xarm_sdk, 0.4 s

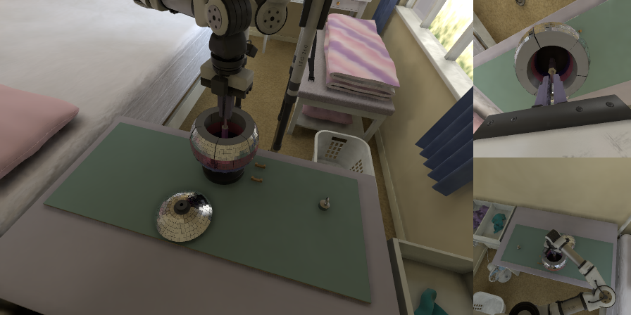R 630 -24 243, 0 0 -100, 18 98 0, 7. Base. Camera 1069 97 604, -64 -12 -76, -26 96 7
arm.set_servo_cartesian([630.2, -23.6, 243.5, -180.0, -0.2, 169.8])
arm.set_gripper_position(56)
base.move(0.0, 0.0, 0.0)

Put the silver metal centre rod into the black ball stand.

arm.set_servo_cartesian([630.6, -23.0, 241.8, -179.9, -0.1, 169.8])
arm.set_gripper_position(0)
base.move(0.0, -0.1, 0.0)
